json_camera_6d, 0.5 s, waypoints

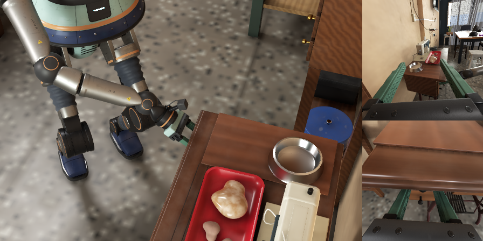R 79 80 1755, 79 58 23, -33 70 -63, 46. L 205 -454 1700, 3 79 -61, -100 2 -3, 80. Camera 1404, 2 -66 -75
{"right": {"position": [0.079, 0.080, 1.755], "rotation": [0.524, -0.418, -0.742, -0.331, 0.703, -0.630], "gripper": 0.046}, "left": {"position": [0.205, -0.454, 1.700], "rotation": [0.016, -0.607, -0.794, -0.999, 0.016, -0.033], "gripper": 0.080}}

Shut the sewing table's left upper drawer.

{"right": {"position": [0.022, 0.058, 1.758], "rotation": [0.522, -0.415, -0.745, -0.339, 0.701, -0.628], "gripper": 0.080}, "left": {"position": [0.206, -0.453, 1.700], "rotation": [0.017, -0.607, -0.794, -0.999, 0.016, -0.033], "gripper": 0.080}}
